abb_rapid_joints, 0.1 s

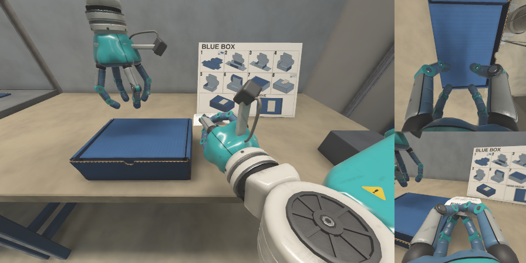R joints 52 25 -97 121 -39 -96 -127, 398 -29 940, 96 25 -11, 11 -70 -71, 0, tips 0 -6 122, 7 0 121, 0 5 123, -6 0 122. L joints 79 45 -73 96 -90 87 -69, 462 159 965, -5 0 -100, -70 -71 4, 50, tips 0 32 123, 31 0 123, 0 -32 123, -32 0 123. Torso joints 480. Base. Head 0 36. Camera 164 0 1088, 81 0 -59, 0 -100 0
T_ROB_R: MoveAbsJ [51.6,25.5,-97.2,120.8,-39.4,-96.3,-127.0], vmax, fine, tool0;
T_ROB_R: g_MoveTo 0.0;
T_ROB_R: Set_thumb [0.0,-6.4,121.5];
T_ROB_R: Set_index [7.4,0.0,120.8];
T_ROB_R: Set_middle [0.0,4.5,123.1];
T_ROB_R: Set_ring [-6.0,0.0,122.4];
T_ROB_L: MoveAbsJ [78.5,45.5,-72.9,95.9,-90.2,87.3,-69.3], vmax, fine, tool0;
T_ROB_L: g_MoveTo 49.9;
T_ROB_L: Set_thumb [0.0,31.7,122.9];
T_ROB_L: Set_index [31.5,0.0,123.0];
T_ROB_L: Set_middle [0.0,-31.6,123.3];
T_ROB_L: Set_ring [-31.7,0.0,123.1];
Set_torso [479.5];
Set_base [0.0,0.0,0.0];
Set_head [0.0,36.0];

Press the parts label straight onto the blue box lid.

T_ROB_R: MoveAbsJ [52.0,20.7,-95.4,117.5,-37.0,-96.3,-128.4], vmax, fine, tool0;
T_ROB_R: Set_thumb [0.0,4.7,114.6];
T_ROB_R: Set_index [-9.6,3.0,110.8];
T_ROB_R: Set_middle [-1.0,-27.5,93.1];
T_ROB_R: Set_ring [18.1,0.0,103.4];
T_ROB_L: MoveAbsJ [78.8,43.8,-73.0,93.5,-89.3,87.9,-70.4], vmax, fine, tool0;
T_ROB_L: g_MoveTo 50.2;
T_ROB_L: Set_thumb [0.0,31.9,122.9];
T_ROB_L: Set_index [31.8,0.0,123.1];
T_ROB_L: Set_middle [0.0,-31.9,123.3];
T_ROB_L: Set_ring [-32.0,0.0,123.2];
